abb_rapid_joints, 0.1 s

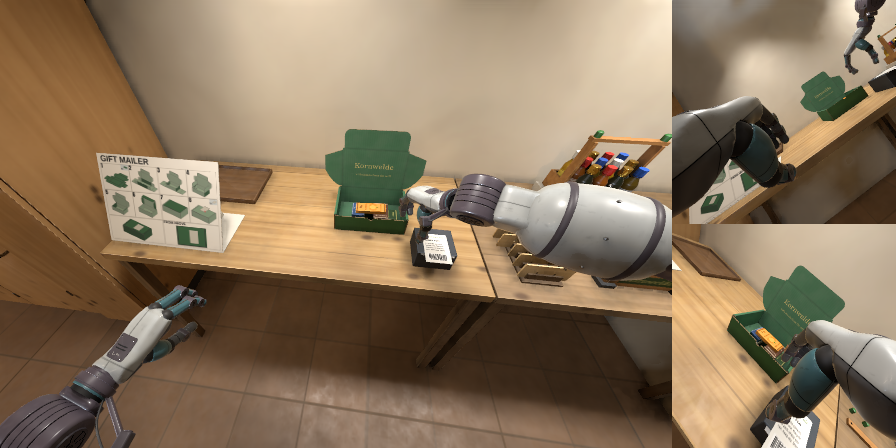R joints 78 68 -70 122 36 -56 56, 680 -283 943, 16 0 -99, 98 14 16, 78, tips 22 4 153, 29 103 155, 6 103 155. L joints -22 49 11 133 34 -3 7, 481 294 899, 64 -28 -71, -63 33 -70, 40, tips 21 -28 153, 30 -88 155, 6 -88 155. Torso joints 488. Base. Head -6 45. Camera 192 -9 1455, 70 -7 -71, -10 -99 0
T_ROB_R: MoveAbsJ [77.7,68.4,-70.3,121.6,35.6,-55.8,56.2], vmax, fine, tool0;
T_ROB_R: g_MoveTo 78.2;
T_ROB_R: Set_thumb [21.7,4.5,153.4];
T_ROB_R: Set_index [29.5,103.1,154.9];
T_ROB_R: Set_middle [5.6,103.0,154.7];
T_ROB_L: MoveAbsJ [-21.9,49.4,10.8,132.9,33.5,-2.6,6.7], vmax, fine, tool0;
T_ROB_L: g_MoveTo 40.0;
T_ROB_L: Set_thumb [21.2,-28.0,153.4];
T_ROB_L: Set_index [29.7,-88.3,155.0];
T_ROB_L: Set_middle [5.9,-88.4,154.7];
Set_torso [488.0];
Set_base [0.0,0.0,0.0];
Set_head [-5.9,45.1];

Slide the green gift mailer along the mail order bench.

T_ROB_R: MoveAbsJ [77.2,58.0,-69.5,118.0,25.2,-65.5,65.8], vmax, fine, tool0;
T_ROB_R: g_MoveTo 59.4;
T_ROB_R: Set_thumb [21.7,14.5,153.4];
T_ROB_R: Set_index [29.5,92.1,154.9];
T_ROB_R: Set_middle [5.6,92.0,154.7];
T_ROB_L: MoveAbsJ [-15.8,58.4,8.5,132.4,37.7,-8.0,10.3], vmax, fine, tool0;
T_ROB_L: Set_thumb [21.1,-28.1,153.4];
Set_base [0.2,0.1,0.0];
